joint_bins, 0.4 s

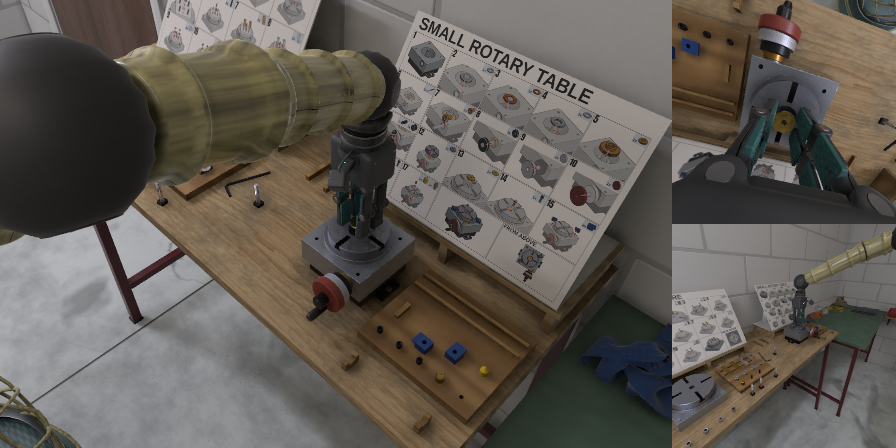R joints 142 54 15 97 -62 -62 22, 712 -540 988, 0 0 -100, 8 100 0, 27. Torso joints 655. Base. Camera 181 -946 1650, 53 45 -71, 65 -76 0

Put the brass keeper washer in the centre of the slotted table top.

125 128 129 129 126 130 130 0 128 128 128 128
